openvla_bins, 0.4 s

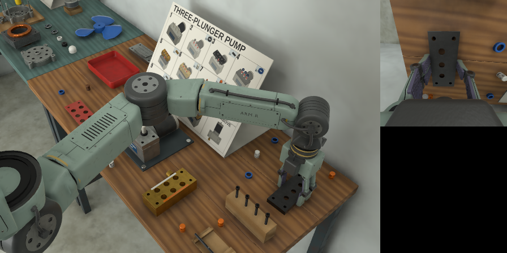R 261 159 1000, 1 73 69, -68 -50 54, 56. Base. Camera 826, -1 -72 -69

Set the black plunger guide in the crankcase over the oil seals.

126 121 122 128 128 128 97 128 128 128
